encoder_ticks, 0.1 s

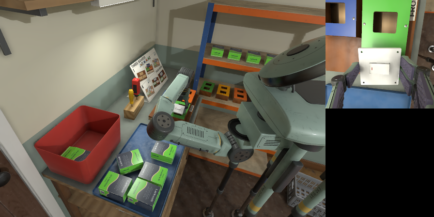R joints -7 105 70 119 73 93 -9, 457 -357 119, 5 -14 -99, -96 28 -9, 74. Torso joints 618. Base. Camera 588 548 788, -3 -80 -60, -100 -1 6
1967,3243,2848,3402,2882,3106,1943,74,618,0,0,2048

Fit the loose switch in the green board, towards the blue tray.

1975,3240,2849,3406,2890,3101,1965,65,618,0,0,2048
